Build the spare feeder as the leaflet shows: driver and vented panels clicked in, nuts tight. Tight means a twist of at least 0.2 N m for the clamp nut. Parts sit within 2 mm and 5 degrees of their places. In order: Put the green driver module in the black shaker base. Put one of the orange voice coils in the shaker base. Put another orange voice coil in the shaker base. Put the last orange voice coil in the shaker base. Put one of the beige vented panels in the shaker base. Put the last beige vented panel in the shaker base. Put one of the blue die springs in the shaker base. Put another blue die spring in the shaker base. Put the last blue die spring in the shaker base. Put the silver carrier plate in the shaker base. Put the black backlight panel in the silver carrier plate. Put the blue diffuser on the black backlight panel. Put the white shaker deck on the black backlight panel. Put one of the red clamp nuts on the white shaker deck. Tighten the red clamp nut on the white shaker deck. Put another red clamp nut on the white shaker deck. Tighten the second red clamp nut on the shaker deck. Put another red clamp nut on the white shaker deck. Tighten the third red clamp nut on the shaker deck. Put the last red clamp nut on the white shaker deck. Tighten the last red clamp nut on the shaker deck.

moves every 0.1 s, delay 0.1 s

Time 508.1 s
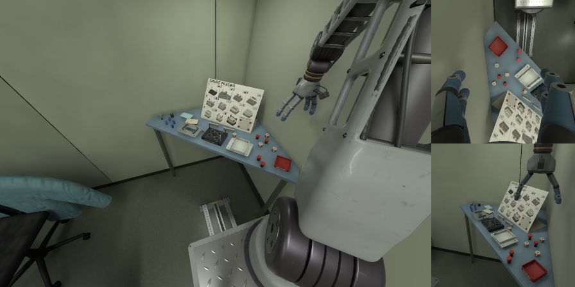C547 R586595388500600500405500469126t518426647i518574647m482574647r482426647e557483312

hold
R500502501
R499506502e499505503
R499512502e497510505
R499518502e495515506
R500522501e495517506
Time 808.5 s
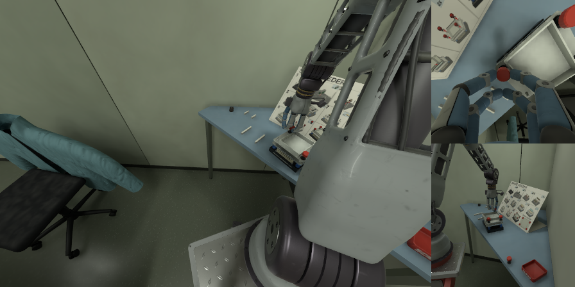C547 R579603376500600500488500401019t519483646i518518646m482505642r482493642e556479308

hold
hold
R500500499500496500500t500509497i500486496m500496499r500504499
R500500498500489500500t500503499i500495499m500499500r500501500
R500499496500472500500t500499500i500501500m500501500r500499500
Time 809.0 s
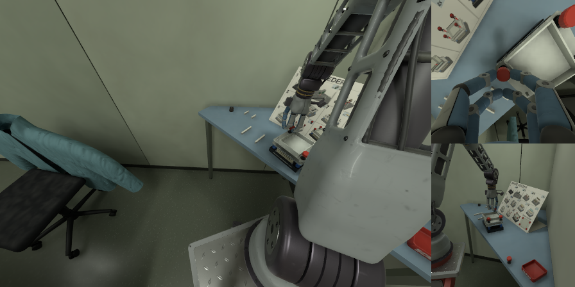C547 R579603376500600500490500400019t519483646i518519646m482505643r482493643e556479308

R501499494500454500500
R502499492500445500500t500499500
R503499492500443500500i500500499m500501500r500499500
R505499492500443500500t500497500i500502500m500503500r500497500
R506500493500443500500t500495500i500506500m500510502r500491502
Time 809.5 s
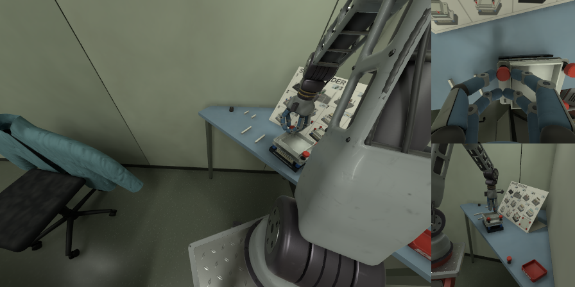C547 R580603373500600500563500423024t519481647i518521646m482507643r482491643e556477306

R508500495500444500500i500505500m500513503r500489503
R509500498500444500500i500502500m500512503r500490503
R509500500500443500500i500499500m500508502r500493502
R509500502500443500500i500498500
R509500503500443500500
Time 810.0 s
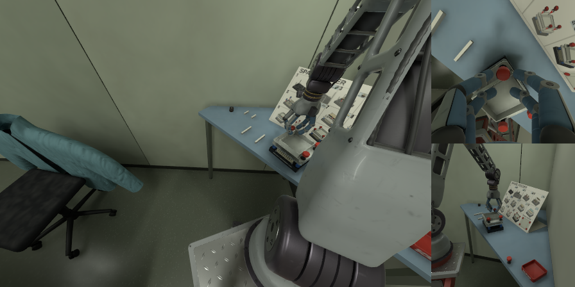C547 R584603371500600500599500514033t519476647i518525646m482521646r482479646e557477305

R508500504500443500500m500502500
R507500505500443500500r500499500
R505501507500443500500
R503501508500443500500
R502501509500443500500
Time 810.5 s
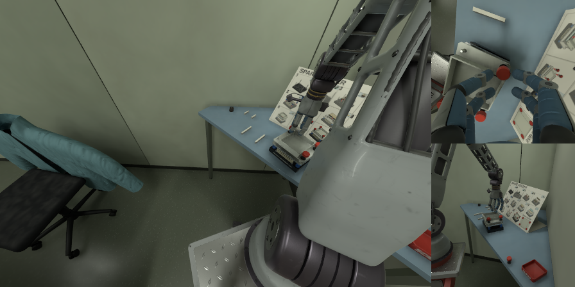C547 R588603373500600500538500592032t519476647i518524646m482523646r482477646e559479307

R500500509500444500500
R498499509500444500500
R496499509500443500500
R494500508500443500500
R493500506500443500500
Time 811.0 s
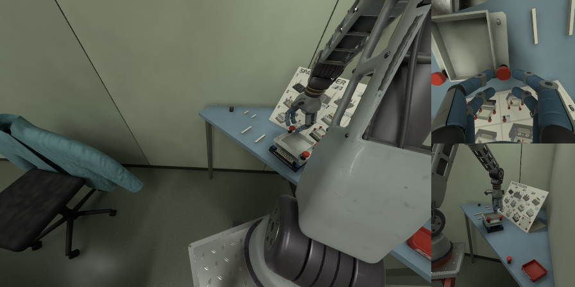C547 R587603378500600500440500580032t519476647i518524646m482524646r482477646e560480310

R492500504501443500500
R492500502501443500500
R491500500500444500500
R491500499500444500500
R491501498500443500500
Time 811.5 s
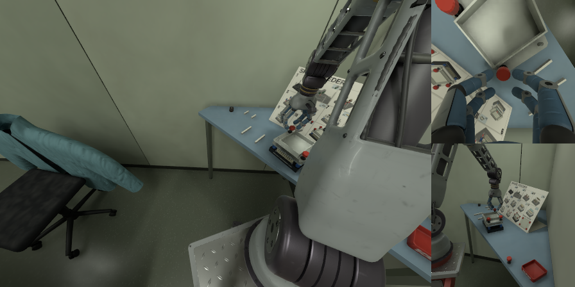C547 R583603380500600500401500490032t519476647i518524646m482524646r482477646e558480311

R492501496500443500500
R493501495500447500500
R496500496500466500500
hold
hold
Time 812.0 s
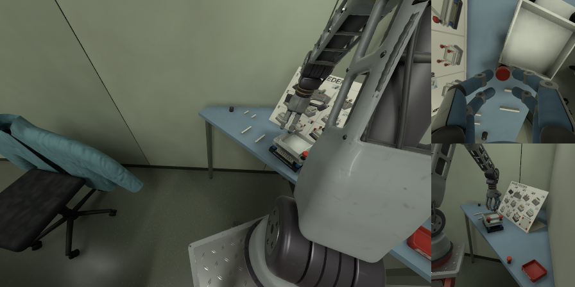C547 R579603378500600500447500415032t519476647i518524646m482524646r482477646e556479310

R500500500500500500500
hold
Rt500502500i500499500m500499500r500501500
R501500500t500505500i500495500m500495500r500505500
Rt500505500m500492500
R501500500t500505500i500496500m500496500r500505500
Rt500505500i500495500m500495500r500505500
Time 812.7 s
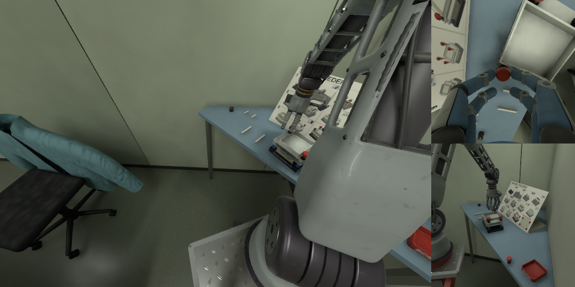C547 R579603378500600500448500414024t519481647i518520647m482518646r482481646e556479310

Rt500501500i500501500m500496500r500505500
R501500501500504500500t500504498i500493498m500494498r500505498
R503501502500523500500t500509496i500487495m500490496r500509496
R505501503500544500500t500512495i500482493m500487494r500513494
R507500504500555500500r500510496
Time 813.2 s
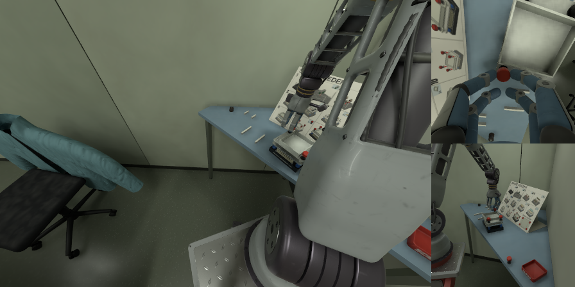C547 R580603378500600500431500428020t519483646i518519646m482509644r482490644e557480310

R509500503500557500500t500512496i500483494r500507498
R509500501500558500500r500505498
R509500500500558500500
R509500498500557500500
R509500497500557500500
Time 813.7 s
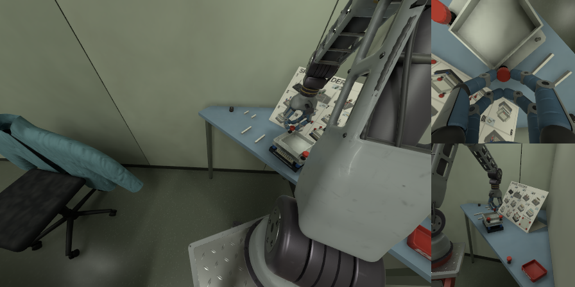C547 R585603379500600500403500523019t518484646i518519646m482506642r482494643e558481311

R508500495500558500500
R507500494500558500500
R505499493500557500500
R504499492500557500500
R502499491500557500500
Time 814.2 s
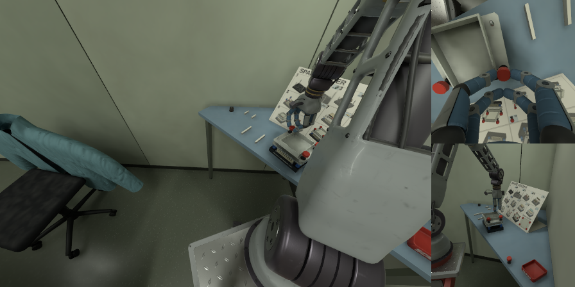C547 R588603376500600500471500596020t519484647i518519646m482506642r482494643e560480310

R500499492500557500500
R498500492500558500500
R497500493500558500500
R495500494500557500500
R494500495500557500500
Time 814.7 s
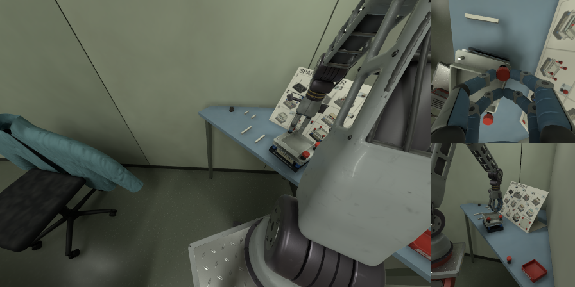C547 R587603372500600500568500573019t519483647i518518646m482506642r482494643e559479307

R493500496500558500500
R492500498500558500500
R492500500500557500500
R493500501500557500500
R493500503500558500500
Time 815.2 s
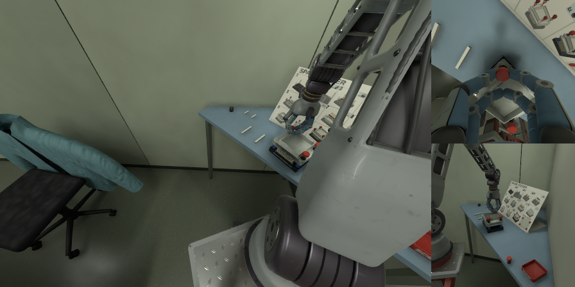C547 R582604371500600500598500478019t519482647i518517646m482506642r482494643e557477305

R494500505499558500500
R495500507499558500500
R496499507500558499500
R499500509500557499500
R500500509500553500500
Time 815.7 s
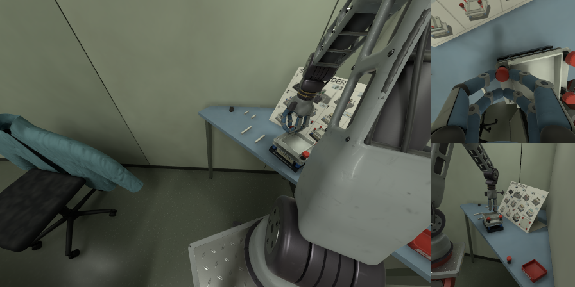C547 R579603374500600500529500404019t518482647i518517646m482506642r482494643e556478307

R501500506500535500500t500514494m500494498
hold
R501500501
hold
Rt501509496i499487495m500496498r500504498
R500500500500496500500t500503499i500495499m500499499r500501499
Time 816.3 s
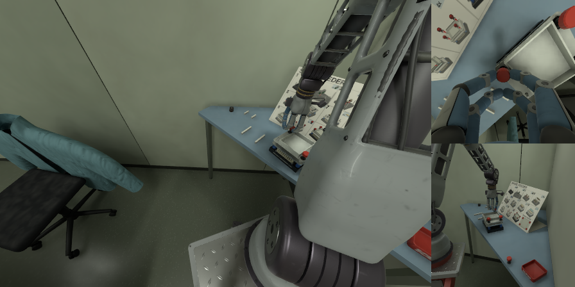C547 R579604376500600500489500401019t518483647i518518646m482506643r482494643e556479309

R500500498500489500500t500499500i500499500m500501500r500499500
R500499495500471500500i500501500
R501498493500453500500t500499500m500501500r500499500
R502498492500445500500i500501500m500501500r500499500
R504499492500443500500t500498500i500503500m500503500r500497500
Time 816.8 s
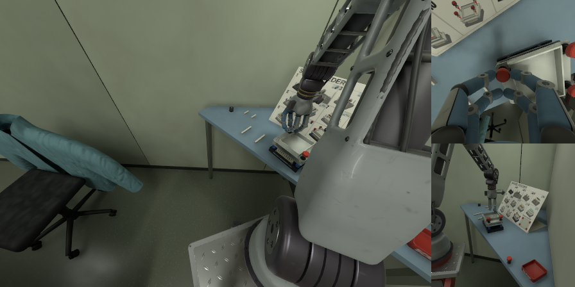C547 R580603374500600500537500407023t518480647i518520647m482507643r482492643e556478307

R506500493500443500500t500494500i500505500m500510502r500490502
R507500494500443500500i500504500m500512503r500488503
R508499496500443500500t500497500i500501500m500511503r500489503
R509499497500443500500t500501500m500507502
R509500499500444500500m500504501r500496501
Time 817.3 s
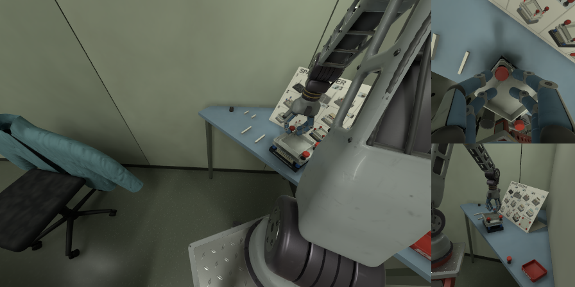C547 R583603371500600500599500484033t518475647i518524647m482520646r482480646e557477305

R509501501500444500500
R508501503500443500500m500502500
R507500505500443500500
R505499506500443500500
R505500507500443500500
